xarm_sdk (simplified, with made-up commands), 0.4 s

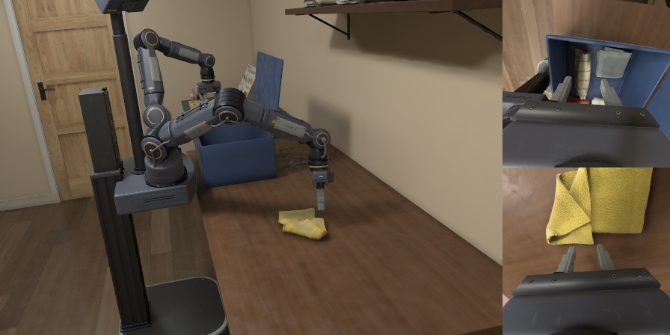R 554 -469 74, -6 -21 -98, 27 94 -22, 41. L 327 432 273, 0 0 -100, 100 0 0, 56. Base. Camera 73 -1767 711, 18 93 -33, 97 -22 -8
right.set_servo_cartesian([553.9, -469.1, 74.2, -167.5, -0.2, 164.2])
right.set_gripper_position(314)
left.set_servo_cartesian([327.1, 432.0, 272.9, -179.8, 0.1, 90.1])
left.set_gripper_position(436)
base.move(0.0, 0.0, 0.0)

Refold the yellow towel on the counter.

right.set_servo_cartesian([556.1, -462.3, 70.2, -161.0, -0.1, 164.2])
left.set_servo_cartesian([327.1, 432.0, 272.9, -179.8, 0.2, 90.1])
